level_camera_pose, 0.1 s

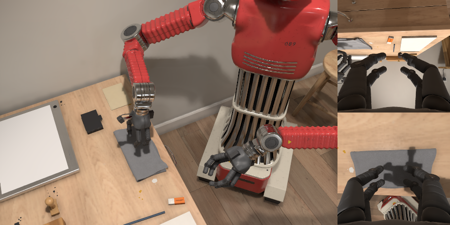R -175 1098 799, -20 97 -16, -43 6 90, 43, tips 18 -30 147, 18 30 146, -18 31 147, -18 -30 146. L 103 1043 584, -77 57 -27, 33 -1 -94, 34, tips 19 25 146, 18 -25 147, -18 -25 147, -18 25 147. Camera 1793, -3 76 65, 100 4 0
R456775450480597484457506590043t500500500i500500500m500500500r500500500 L526761396423557473533499406034t500500500i500500500m500500500r500500500

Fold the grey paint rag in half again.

R458775445483598488457504590043t500501500 Lt500501500
